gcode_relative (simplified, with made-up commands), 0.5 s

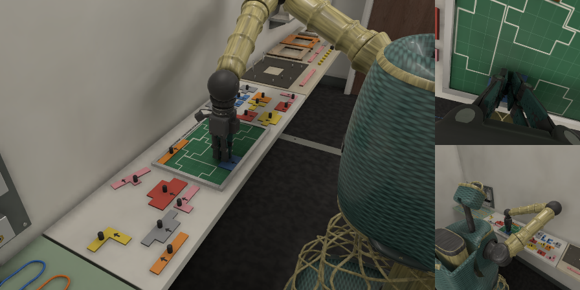R 541 35 33, 0 0 -100, -11 -99 0, 12. Camera 242 836 657, 30 -76 -57, -93 -37 1

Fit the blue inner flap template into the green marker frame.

G91 G1 X0.5 Y0.3 Z0.0 A0.0 B0.0 C0.0 S26.5
